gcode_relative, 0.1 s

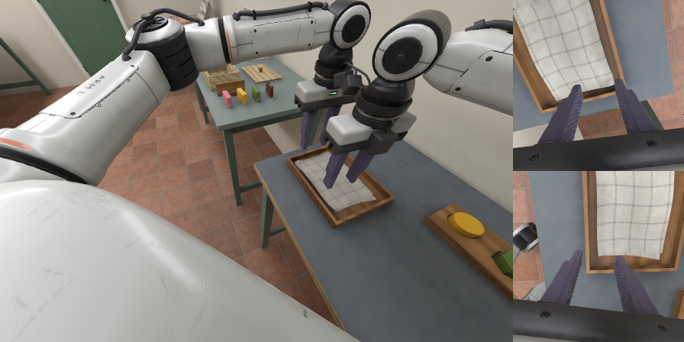R 448 -15 126, 3 -4 -100, 68 -73 6, 48. L 549 78 125, 3 -5 -100, -68 73 -6, 48. Base. Camera 138 37 446, 56 31 -76, 48 -88 0

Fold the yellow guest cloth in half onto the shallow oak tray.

T1 G91 G1 X1.2 Y-1.0 Z0.6 A0.6 B0.6 C-0.4 S48.2
T2 G91 G1 X1.3 Y-1.4 Z0.9 A0.7 B0.5 C-0.4 S48.3
